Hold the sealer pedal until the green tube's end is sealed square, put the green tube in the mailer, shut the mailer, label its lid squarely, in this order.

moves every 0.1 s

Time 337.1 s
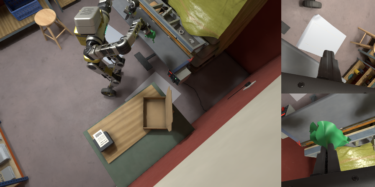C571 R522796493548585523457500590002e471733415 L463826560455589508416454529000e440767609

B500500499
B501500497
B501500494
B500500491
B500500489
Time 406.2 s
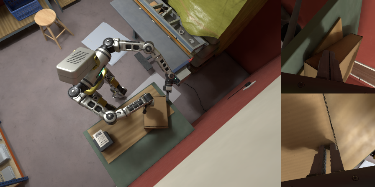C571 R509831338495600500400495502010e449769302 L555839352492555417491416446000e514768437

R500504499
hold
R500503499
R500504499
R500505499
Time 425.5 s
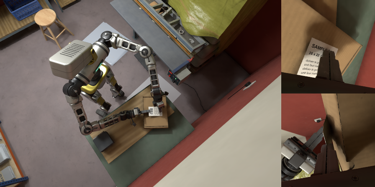C571 R517827327598510520490600500000e400798290 L538828326520584450532447422000e509747413

L501506500
L501506500
L500505501
L500505501
L501506501
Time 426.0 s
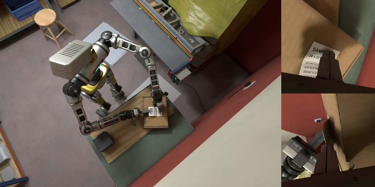C571 R517827327598510519490600500000e400798290 L538831326520584450531446422000e509749413

R500500500 L500500500
hold
hold
hold
hold
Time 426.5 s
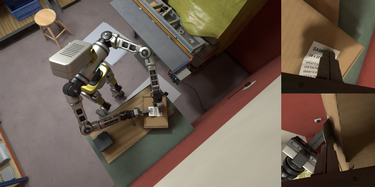C571 R517827327598510519490600500000e400799290 L538831326520584450532446422000e509749413

hold
hold
L500502500
hold
L500503500
L500504500
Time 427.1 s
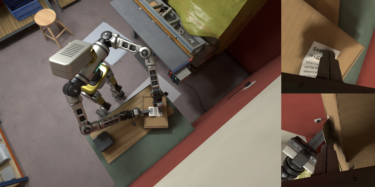C571 R517827327598510519490600500000e400798290 L538831326520584450532446422000e509749413

hold
hold
hold
L500504500
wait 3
R499499500500500500514
R499499500500500500509
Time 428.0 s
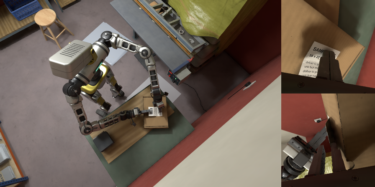C571 R517827327598510519490600500014e400798290 L538831326520584450531446422000e509749413

R499499500 L500505500
R498499499
R495499498
R493499498500500500503
R490498498
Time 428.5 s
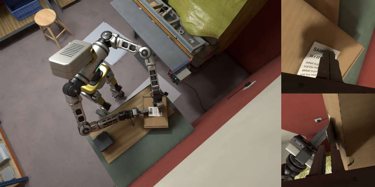C571 R514826327598510519490600500011e398798289 L538831326520584450531446422000e509749413

R487498498500500500505
R484496496
R483493496500500500510
R481489495
R479486496500500500514
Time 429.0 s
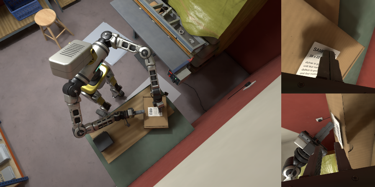C571 R506822325598510519490600500026e391794285 L538831326520584450531446422000e509749413

R478482495
R477480495500500500515
R478480495
R481482495500499500510
R485484496
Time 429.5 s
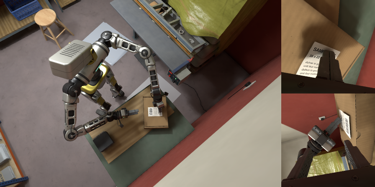C571 R493812322598510520490599499065e380784279 L538831326520584450531446422000e509749413

R489487497
R494492498
hold
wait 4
R501501500
hold
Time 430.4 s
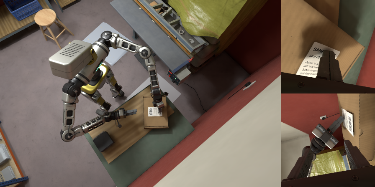C571 R491809322598510520490600499065e377781278 L538831326520584450531446422000e509749413

hold
hold
L500501500
L498497500
R501500500 L492493500e501493502
L487491500e501491504
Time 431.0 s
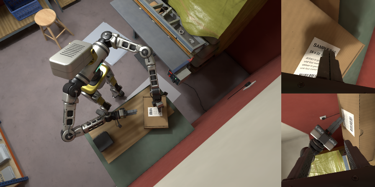C571 R491809322598510520490599499065e377781278 L536829326520584450532446422000e509747413

L483494499
L483500498e500497500
L485505498e501504501
L489508500
L493508500
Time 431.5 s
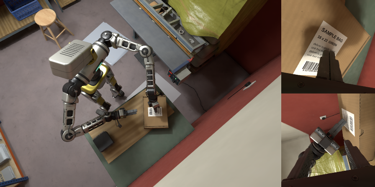C571 R491809322598510520490600499065e377781278 L529830325520584450532446422000e509746414

L497507500
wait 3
L500503501
L500504501
hold
L500505500
hold
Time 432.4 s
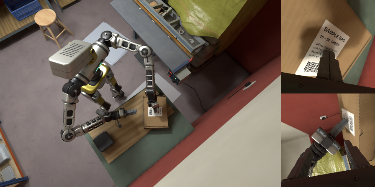C571 R491809322598510520490600499065e377781278 L529831325520584450531446422000e509747414

hold
hold
hold
hold
L500506501
hold
L500505500
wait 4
L499501500
L497497500
L492494500e501497503
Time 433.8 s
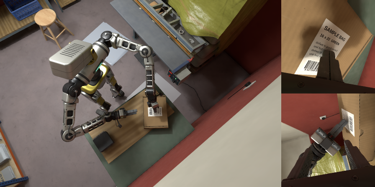C571 R491809322598510520490599499065e377781278 L528830325520585450532447422000e509746414

L488491499e502499505
L484494499
L482499499
L485505500
L489507500
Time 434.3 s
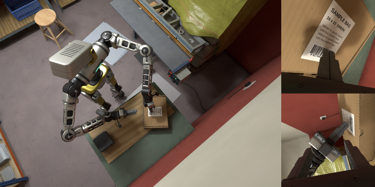C571 R491809322598510520490599499065e377781278 L520829325520584450532446422000e509745414

L494508500
L498506500
L500504500
L500502500
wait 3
L500503500
L500504500
L500505500
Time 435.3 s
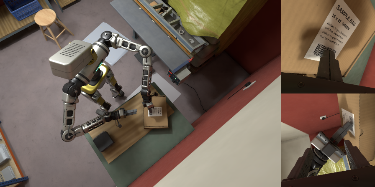C571 R491809322598510520490600499065e377781278 L519831325520584450531446422000e509747414

hold
hold
hold
hold
hold
L500505500
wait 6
L499500500
L499494501501500501508
L498486503
L498478506500500500509
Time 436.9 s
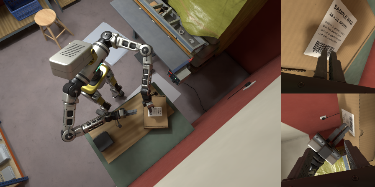C571 R491809322598510520490599499065e377781278 L518827326520585451532447421015e509745415

L498475509
L498474511500500500517
L497475515e502479516
L496478519500500500517
L496479521
